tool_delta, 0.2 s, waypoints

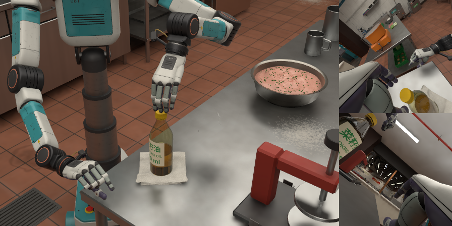R -172 860 907, 66 55 -51, 43 -84 -34, 27, tips 15 16 122, 15 79 123, 7 37 87, -8 32 78, -18 32 70. L -15 656 1060, 0 100 0, 40 0 91, 55, tips 15 -13 122, 21 -83 123, 4 -83 123, -12 -83 120, -28 -84 106. Camera 914, 0 55 84, 100 -1 0

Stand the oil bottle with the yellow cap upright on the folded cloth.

R500500500500500500501t500500500i500501500m499500500r500500499l500500500 L487523481500500500501t500500500i500500500m500500500r500500500l500500500
